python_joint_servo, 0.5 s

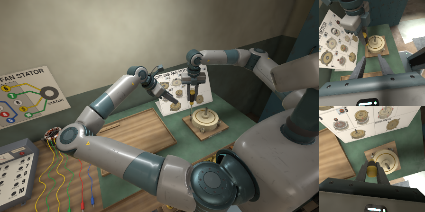R joints 96 25 -83 101 -83 99 -74, 580 -73 200, 1 -1 -100, -47 -88 0, 29. L joints 92 46 -74 112 -67 68 -24, 549 76 277, 0 -65 -76, -100 1 0, 46. Torso joints 650. Base. Camera -31 391 775, 72 -29 -63, -43 -90 -8
right.servo_j([1.672, 0.432, -1.443, 1.771, -1.456, 1.721, -1.295])
right.gripper.move(0.029)
left.servo_j([1.599, 0.808, -1.286, 1.958, -1.161, 1.192, -0.422])
left.gripper.move(0.046)
torso.move(0.650)
base.move(0.000, 0.000, 0.000)

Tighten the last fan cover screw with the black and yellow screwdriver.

right.servo_j([1.650, 0.431, -1.432, 1.778, -1.481, 1.728, -1.803])
right.gripper.move(0.000)
left.servo_j([1.597, 0.808, -1.287, 1.957, -1.162, 1.192, -0.423])
